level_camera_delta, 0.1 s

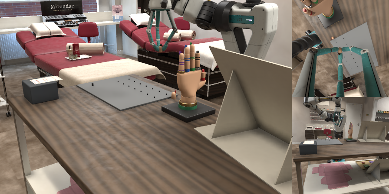R 51 217 1196, 0 100 1, -93 -1 37, 11, tips 0 -14 198, 10 5 198, -9 5 198. Base. Camera 1285, -1 33 94, 100 2 0

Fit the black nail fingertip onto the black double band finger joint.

R522471477500468500489t500511496i486489494m514492494 B500500500
